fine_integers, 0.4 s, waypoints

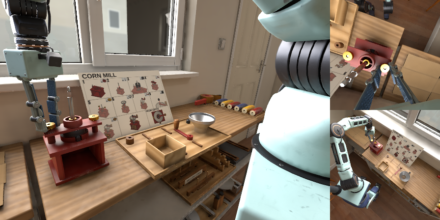R 585 124 167, 0 0 -100, -30 95 0, 28. Base. Camera 101 312 358, 49 -81 -32, -84 -53 5
58544,12370,16736,4796,-31000,3,2817,0,0,0

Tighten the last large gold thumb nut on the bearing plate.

58484,12486,16945,4896,-30986,11,4354,-10,-14,1
